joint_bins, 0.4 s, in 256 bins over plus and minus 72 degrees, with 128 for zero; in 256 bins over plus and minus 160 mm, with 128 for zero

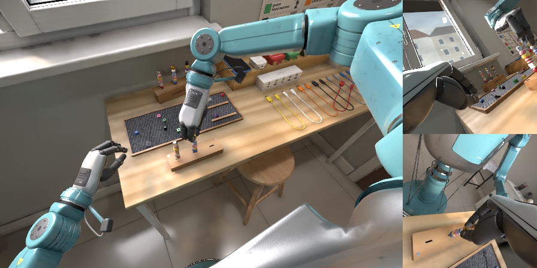R joints 101 46 -105 95 128 -68 -89, 448 -172 99, 1 2 -100, -57 82 1, 0, tips 15 36 124, 16 58 125, 7 44 72. L joints 23 29 -43 102 -39 1 79, 519 21 55, 50 -64 -59, -54 30 -78, 2, tips 15 -38 124, 21 -55 125, 4 -56 125. Torso joints 227. Base. Camera 167 -36 522, 52 -29 -80, -49 -87 0

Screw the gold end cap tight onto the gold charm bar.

129 132 125 134 127 138 139 1 128 128 128 128 128 128 128 128 125 127 127 129 127 128 129 128 6 128 128 128 128 128 128 128 128 128 129 128 128 128
